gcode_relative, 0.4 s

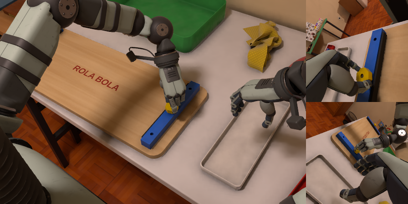R 488 -121 923, 0 0 -100, -2 100 0, 53, tips 12 6 104, 18 72 105, 3 72 105, -10 72 102. L 490 96 823, 2 -1 -100, 58 81 0, 17, tips 16 -19 104, 12 -59 105, 6 -38 53, -8 -36 47. Base. Camera 39 -258 1485, 49 45 -75, 61 -79 -8

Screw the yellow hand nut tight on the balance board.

T1 G91 G1 X0.0 Y0.0 Z0.0 A0.0 B0.0 C0.0 S52.8
T2 G91 G1 X0.0 Y0.0 Z0.0 A0.0 B0.0 C0.0 S24.2
T2 M100 (thumb) 6.3 14.0 2.3
T2 M100 (index) -2.2 -16.7 2.3
